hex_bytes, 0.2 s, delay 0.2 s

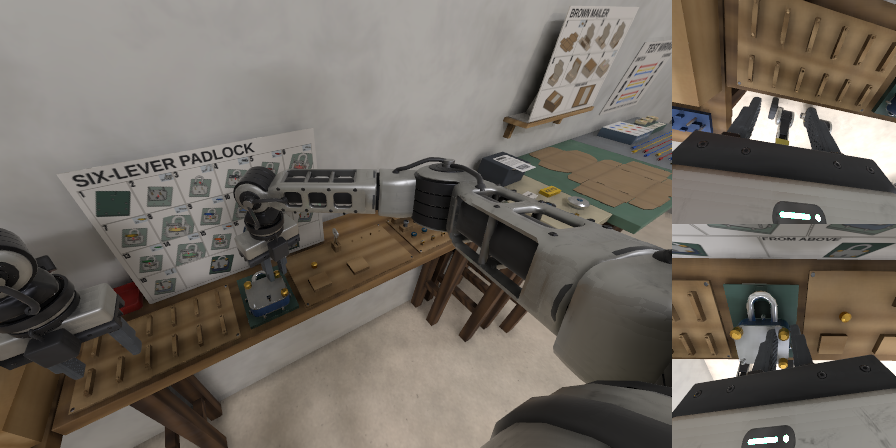R -130 433 358, 0 100 0, 74 0 67, 19. L -345 396 164, 0 100 0, 88 0 48, 61. Base. Camera 488, 0 64 77, 100 0 0

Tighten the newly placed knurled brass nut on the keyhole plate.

8008008007FC806DADEEC800800800800800800711800800800
